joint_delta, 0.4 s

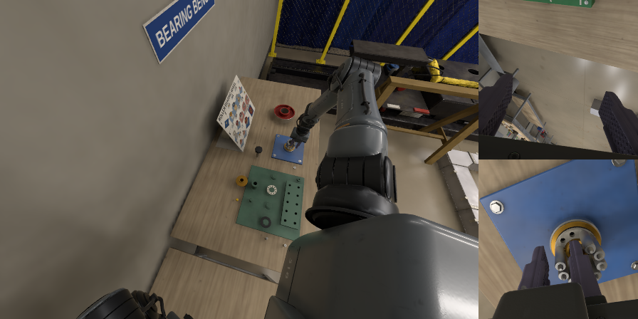R joints -39 95 -43 74 -7 20 3, 106 -726 943, 1 2 -100, 100 -2 1, 25. L joints 118 19 -122 135 -70 43 11, 200 189 1239, -53 37 -76, -15 -93 -35, 94. Torso joints 648. Base. Head -66 60. Camera 187 -61 1764, 20 -45 -87, -91 -41 0

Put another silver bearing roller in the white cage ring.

R533589397600567510695500 B500500500 E500500
